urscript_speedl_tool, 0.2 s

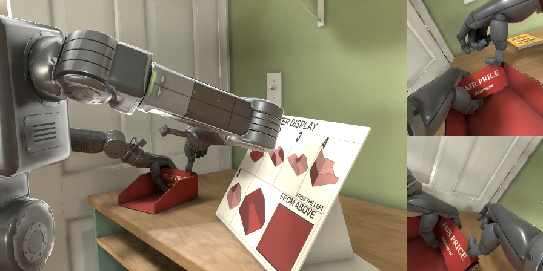R -57 245 1237, -19 88 44, 3 -44 90, 28, tips 16 17 108, 16 76 107, 6 44 74, -10 40 66, -21 39 60. L -114 315 1229, 41 91 -7, -65 24 -72, 27, tips 16 -27 124, 21 -71 125, 4 -68 126, -12 -68 121, -27 -82 109. Base. Camera 1202, 0 13 99, 100 3 0

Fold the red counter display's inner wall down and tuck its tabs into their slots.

speedl(in_tool([0.000, 0.000, 0.000, 0.00, 0.00, 0.00]), a=5) # right
rq_move(182) # right
set_thumb([0.000, 0.000, 0.000]) # right
set_index([0.002, 0.006, -0.002]) # right
set_middle([0.000, 0.000, 0.000]) # right
set_ring([0.000, 0.000, 0.000]) # right
set_little([0.000, 0.000, 0.000]) # right
speedl(in_tool([0.000, 0.000, 0.000, 0.00, 0.00, 0.00]), a=5) # left
rq_move(222) # left
set_thumb([0.000, 0.000, 0.000]) # left
set_index([0.000, 0.000, 0.000]) # left
set_middle([0.000, 0.000, 0.000]) # left
set_ring([0.000, 0.000, 0.000]) # left
set_little([0.000, 0.000, 0.000]) # left
set_base([0.000, 0.000, 0.00])
